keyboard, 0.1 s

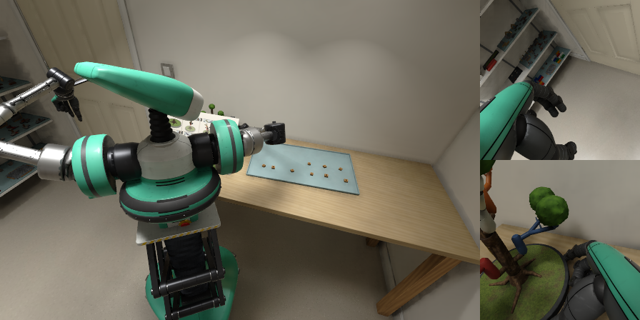R -80 822 1252, -73 68 6, 9 0 100, 70, tips 16 -11 122, 16 105 123, 7 44 74, -10 40 66, -21 40 59. L -706 504 895, -1 100 0, 75 0 -66, 45, tips 15 -16 124, 24 -76 125, 6 -77 125, -10 -40 66, -21 -39 59. Base. Camera 835, 2 63 77, 100 -3 0

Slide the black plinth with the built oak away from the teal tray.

R> a9 w3 x15 index 0 -2 1
